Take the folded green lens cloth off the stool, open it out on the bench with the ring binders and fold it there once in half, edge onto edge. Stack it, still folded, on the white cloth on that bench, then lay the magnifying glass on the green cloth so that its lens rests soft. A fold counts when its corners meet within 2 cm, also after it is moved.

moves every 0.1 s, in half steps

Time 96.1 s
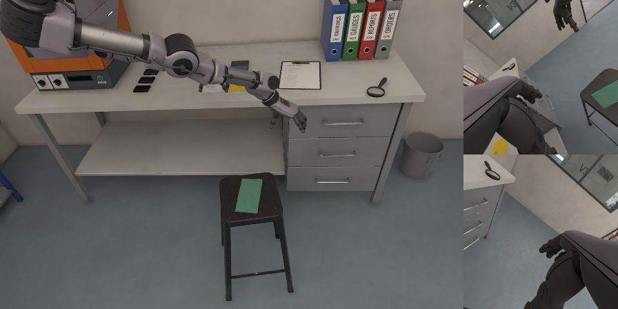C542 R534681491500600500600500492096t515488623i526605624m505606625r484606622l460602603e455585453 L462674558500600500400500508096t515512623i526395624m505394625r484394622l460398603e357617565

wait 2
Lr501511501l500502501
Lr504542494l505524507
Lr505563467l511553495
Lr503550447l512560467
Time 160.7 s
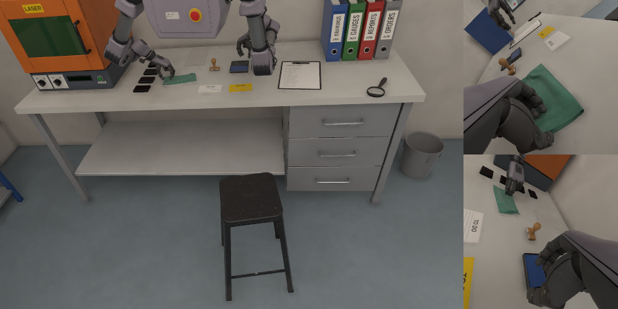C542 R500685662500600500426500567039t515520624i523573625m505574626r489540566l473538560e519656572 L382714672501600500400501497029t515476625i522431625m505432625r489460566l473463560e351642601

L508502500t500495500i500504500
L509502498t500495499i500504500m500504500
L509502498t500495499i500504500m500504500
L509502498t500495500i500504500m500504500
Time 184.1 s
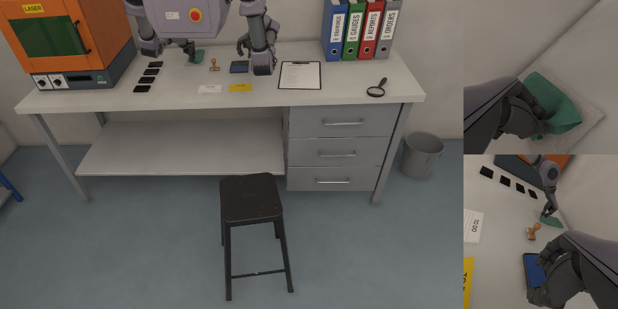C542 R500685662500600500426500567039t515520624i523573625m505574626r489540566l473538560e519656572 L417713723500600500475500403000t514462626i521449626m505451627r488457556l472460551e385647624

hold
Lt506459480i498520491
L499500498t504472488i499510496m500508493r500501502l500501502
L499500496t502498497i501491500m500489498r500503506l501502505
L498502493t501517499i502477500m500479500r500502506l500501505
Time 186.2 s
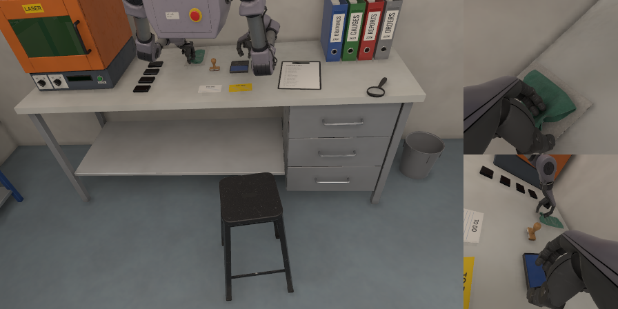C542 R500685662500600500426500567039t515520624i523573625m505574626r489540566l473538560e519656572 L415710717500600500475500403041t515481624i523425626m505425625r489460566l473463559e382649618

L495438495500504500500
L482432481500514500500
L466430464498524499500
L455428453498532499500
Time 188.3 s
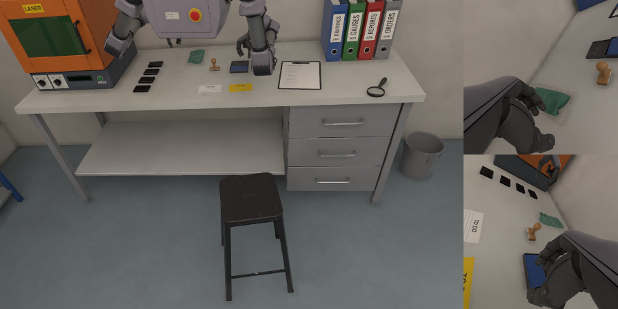C542 R500685662500600500426500567039t515520624i523573625m505574626r489540566l473538560e519656572 L399677701500600500439500420038t515480625i523427626m505426625r489460566l473463559e349637611

L530538551500480500500t500491500i499509500m500509500
L533546561502474501500t500490500m500510500
L538552568502470501500t500496500i499506500m500505500
L541556573502468501500t500496500m500504500
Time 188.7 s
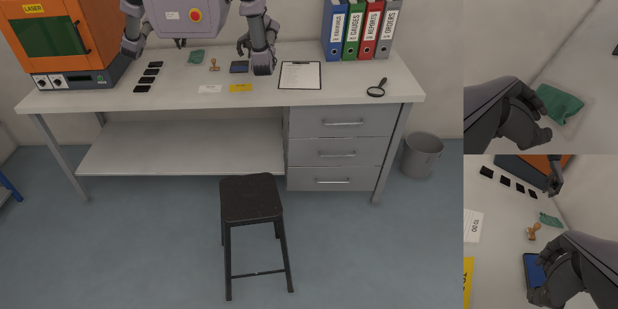C542 R500685662500600500426500567039t515520624i523573625m505574626r489540566l473538560e519656572 L406687714500600500455500410020t515471625i522436626m505435625r489460566l473463559e364644617

L540556575502470501500t500495499i500505499m500503499
L538560574502470501500t500499500i500501500m500502500
L529564555502476501500t500499500
L520570534502484501500t500501500i500499500
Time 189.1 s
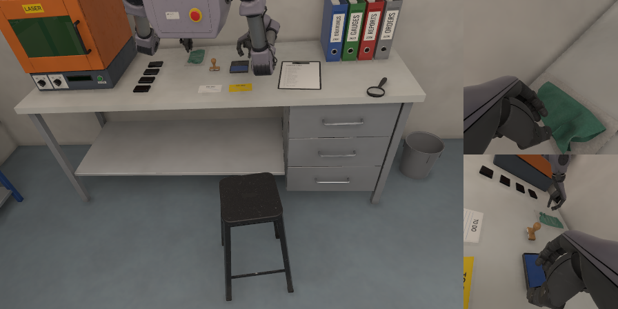C542 R500685662500600500426500567039t515520624i523573625m505574626r489540566l473538560e519656572 L413700727500600500473500404016t515468624i522438626m505438625r489460566l473463559e380645627

L508568517
L501558504
L498542499
L500532500
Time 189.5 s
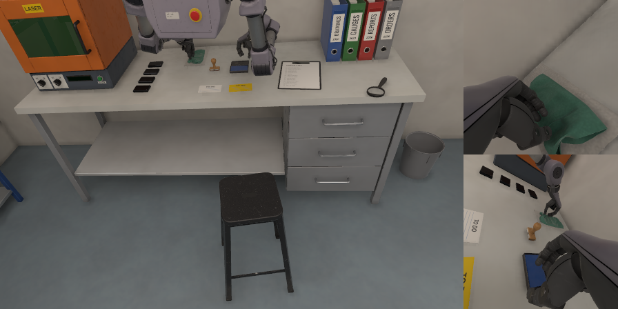C542 R500685662500600500426500567039t515520624i523573625m505574626r489540566l473538560e519656572 L414711728500600500475500403016t515469624i522438625m505438625r489460566l473463559e385644630

L499522502
L499516502
L498508499
hold
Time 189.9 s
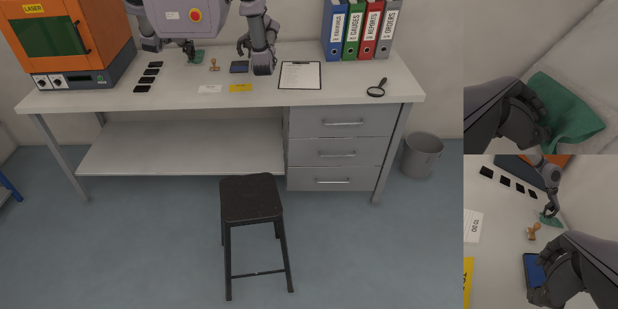C542 R500685662500600500426500567039t515520624i523573625m505574626r489540566l473538560e519656572 L414714728500600500475501403016t515469624i522438625m505438625r489460566l473463559e386644630

hold
L500504500
L500508500
hold
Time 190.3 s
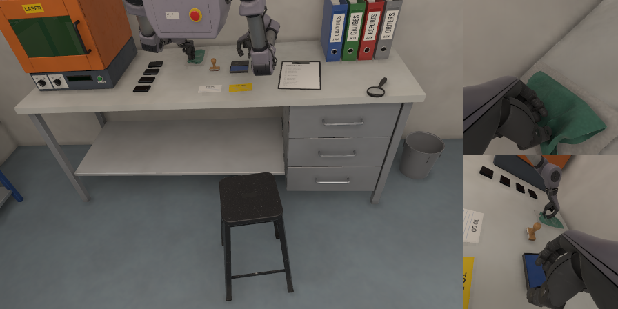C542 R500685662500600500426500567039t515520624i523573625m505574626r489540566l473538560e519656572 L414714729500600501475501403015t515469624i522438625m505438625r489460566l473463559e386644631

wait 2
L499504496502500501500t500504500i501495500m500495500
L498502491t500509500i501490500m500490500
L496502491t500514500i501485500m500485500
L498502491t500518501i502483500m500483500
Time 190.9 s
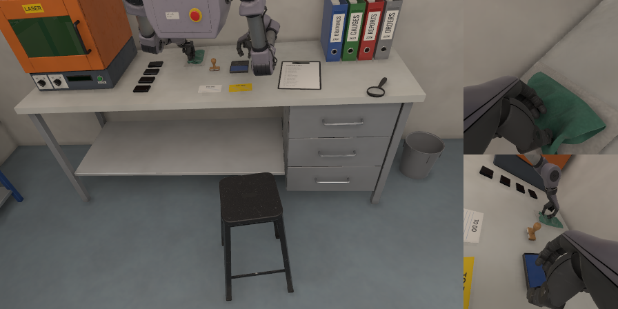C542 R500685662500600500426500567039t515520624i523573625m505574626r489540566l473538560e519656572 L414714728500600502475502403030t515475624i523429625m505429625r489460566l473463559e386644629

L498502493t500519500i502483499m500483499
L498502491t500516499m500492499
L498502491i500500501m500501500
L498502493t500499500i500502501m500500501
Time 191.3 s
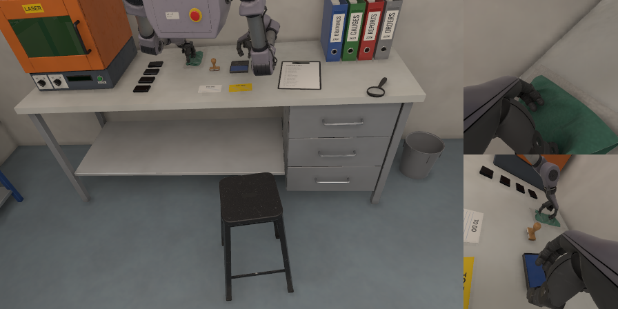C542 R500685662500600500426500567039t515520624i523573625m505574626r489540566l473538560e519656572 L413714726500600502475501403063t515493623i524414625m505416624r489460566l473463559e385645628

L498500493t501481499i499509500m500505500r500499499l500500499
L498500493t502468496i499513499m500510498r500500497l500500497
L500502494t502463492i499516498m500515497
L500502494t502476494i499513498m500512498r500500497l500500497
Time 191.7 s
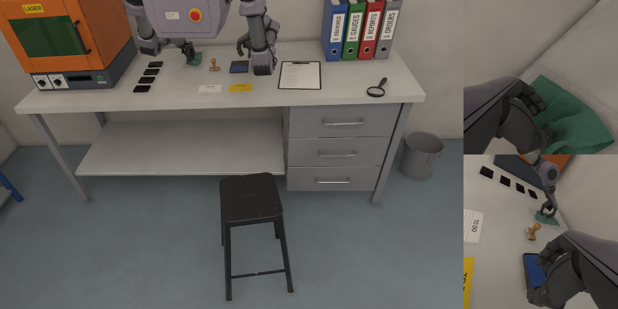C542 R500685662500600500426500567039t515520624i523573625m505574626r489540566l473538560e519656572 L413714725500600502475501403022t517465620i523428624m505426623r489460563l473463557e384646626

Lt500494499i499507499m500506500r500500497l500500498
Lt499505503m500502501l500500498
Lt498509504i500500501r500500497l500500498
Lt499508504i500499501m500499501l500499498
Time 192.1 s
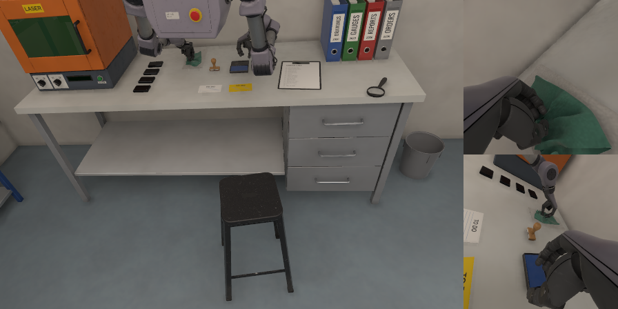C542 R500685662500600500426500567039t515520624i523573625m505574626r489540566l473538560e519656572 L413714724500600502475502403012t516460620i522434624m505432623r489460560l473463554e384646626

Lt499506503i500499501m500499501r500499498
Lt500505502m500499501r500498499l500499499
L500500500i500499501r500499501l500499501
Lt500503501r500500502l500500502
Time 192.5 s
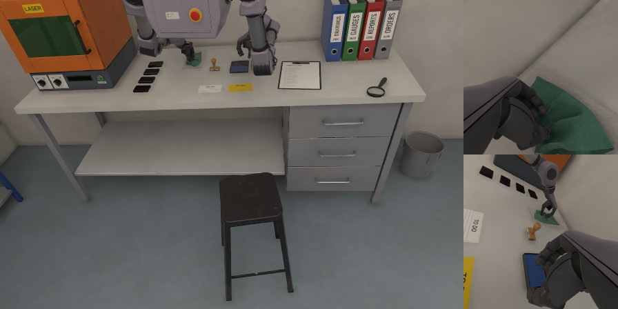C542 R500685662500600500426500567039t515520624i523573625m505574626r489540566l473538560e519656572 L413714724500600502475502403019t516466623i522434625m505431624r488458558l473461553e384646626

Lm500500501r500501503
Lr500501503l500501502
Ll500500502
Lt500502500r500500502l500500502
L500502500498500499500t500507501i501494501m500495501r500500502l500500502
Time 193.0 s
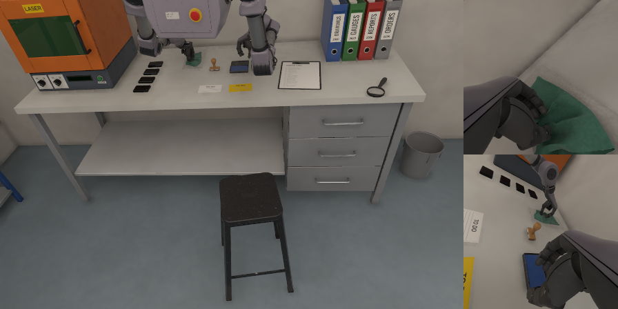C542 R500685662500600500426500567039t515520624i523573625m505574626r489540566l473538560e519656572 L413714724500600502475502403020t515468624i522434625m505432625r489460562l473462556e384646626

L501504502496500501500t499519502i501484501m500485501r500500503l500501502
Lt500527501i502477500m500479500r500500503l500501502
L502504501t500525500i502479500m500480500l500500502
L500506500t500520498i502484499m500485499
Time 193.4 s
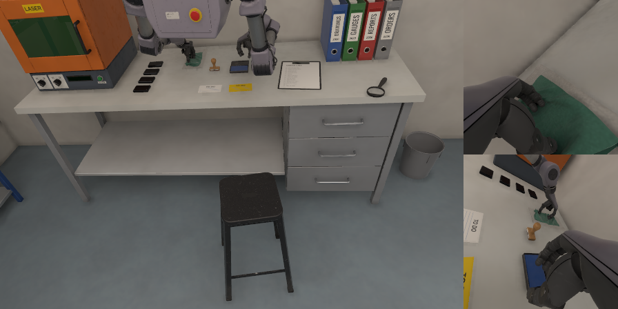C542 R500685662500600500426500567039t515520624i523573625m505574626r489540566l473538560e519656572 L413714725500600500475500403063t515491625i524413626m505413625r489460566l473463559e384645627

Lt500514498i501490499m500490499
Li501494499
L502502501m500494500
L501502502t500497501i500502501m500501501
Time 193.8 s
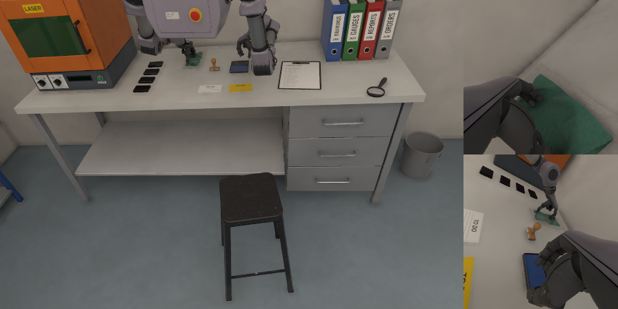C542 R500685662500600500426500567039t515520624i523573625m505574626r489540566l473538560e519656572 L413714725500600500475500403083t515503624i525404625m505405624r489460566l473462560e385645627

Lt500489501i499507501m500506501r500500498l500500498
Lt500482501i499510501m500509500r500500497
L500504500t501479500i499511501m500510500l500500497
L502504501t501486500i499508500m500508500r500500497
